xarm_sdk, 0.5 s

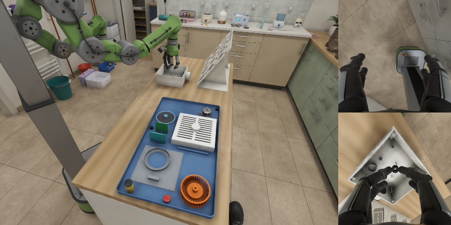R 598 -170 104, 5 14 -99, 15 98 14, 12, tips 18 -12 147, 18 16 148, -18 42 147, -18 -26 146. L 373 268 56, 0 0 -100, 0 -100 0, 126, tips 18 74 147, 18 -74 147, -18 -74 147, -18 74 147. Base. Camera -90 -942 581, 51 58 -64, 76 -65 1
right.set_servo_cartesian([597.5, -169.6, 104.0, 171.8, 1.3, 171.0])
right.set_gripper_position(84)
right.move_thumb(18.5, -12.3, 147.4)
right.move_index(18.4, 16.1, 147.7)
right.move_middle(-18.4, 42.0, 146.7)
right.move_ring(-18.4, -25.5, 146.4)
left.set_servo_cartesian([373.3, 268.0, 56.1, -179.9, 0.1, 0.0])
left.set_gripper_position(850)
left.move_thumb(18.4, 74.0, 146.6)
left.move_index(18.4, -74.1, 146.5)
left.move_middle(-18.4, -74.1, 146.5)
left.move_ring(-18.4, 74.1, 146.5)
base.move(0.0, 0.0, 0.0)

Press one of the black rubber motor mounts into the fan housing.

right.set_servo_cartesian([611.0, -155.9, 104.3, 171.0, 1.8, 168.6])
right.set_gripper_position(0)
right.move_thumb(18.4, -9.9, 146.3)
right.move_index(18.4, 12.7, 147.0)
right.move_middle(-18.4, 32.7, 146.7)
right.move_ring(-18.4, -16.1, 146.4)
left.set_servo_cartesian([372.7, 267.9, 56.3, -180.0, 0.0, 0.0])
base.move(0.1, -0.1, 0.0)
